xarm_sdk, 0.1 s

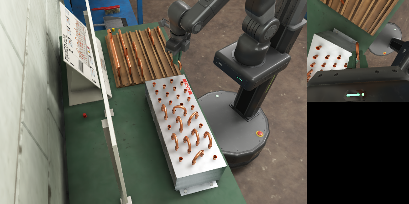R 464 -86 168, -2 0 -100, -96 -28 2, 9. Base. Camera 1034 532 926, -37 -50 -78, -81 58 1
arm.set_servo_cartesian([463.9, -86.2, 168.5, 178.8, 0.4, -74.0])
arm.set_gripper_position(67)
base.move(0.0, 0.0, 0.0)

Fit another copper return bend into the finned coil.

arm.set_servo_cartesian([487.4, -38.8, 179.7, 179.2, 1.0, -68.0])
arm.set_gripper_position(0)
base.move(0.1, 0.1, 0.0)
